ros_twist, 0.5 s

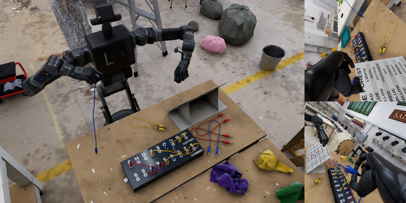R 380 -205 538, 22 42 -88, 56 68 46, 1, tips 20 37 106, 22 61 108, 6 45 63, -11 43 56, -22 42 51. L 433 300 335, 42 10 -90, -25 97 -1, 16, tips 17 -25 106, 17 -69 108, 7 -44 74, -10 -40 66, -21 -39 59. Base. Camera 1244 -332 1365, -57 29 -77, 48 88 -3

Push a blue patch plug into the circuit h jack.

right_twist: {linear: {x: 0.021, y: -0.041, z: -0.026}, angular: {x: -0.15, y: -0.20, z: -0.03}}
right_gripper: {position: 0.000}
right_thumb: {thumb_x: 0.000, thumb_y: 0.000, thumb_z: 0.000}
right_index: {index_x: 0.000, index_y: 0.000, index_z: 0.000}
right_middle: {middle_x: 0.000, middle_y: 0.000, middle_z: 0.000}
right_ring: {ring_x: 0.000, ring_y: 0.000, ring_z: 0.000}
right_little: {little_x: 0.000, little_y: 0.000, little_z: 0.000}
left_twist: {linear: {x: 0.000, y: 0.000, z: 0.000}, angular: {x: 0.00, y: 0.00, z: 0.00}}
left_gripper: {position: 0.016}
left_thumb: {thumb_x: 0.000, thumb_y: 0.000, thumb_z: 0.000}
left_index: {index_x: 0.000, index_y: 0.000, index_z: 0.000}
left_middle: {middle_x: 0.000, middle_y: 0.000, middle_z: 0.000}
left_ring: {ring_x: 0.000, ring_y: 0.000, ring_z: 0.000}
left_little: {little_x: 0.000, little_y: 0.000, little_z: 0.000}
cmd_vel: {linear: {x: 0.000, y: 0.000}, angular: {z: 0.000}}
